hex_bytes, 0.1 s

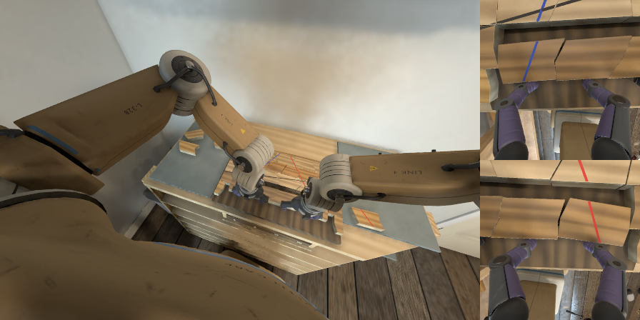R 208 568 216, 6 98 19, 95 0 -32, 77, tips 0 -47 146, 0 47 146. L 37 568 275, 7 98 20, 95 0 -33, 72, tips 0 45 146, 0 -44 146. Base. Camera 604, 0 78 63, 100 0 0

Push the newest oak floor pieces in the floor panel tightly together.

83680080F8008008006208008008008008008008337FA80E8008008006BF800800800800800800800800800
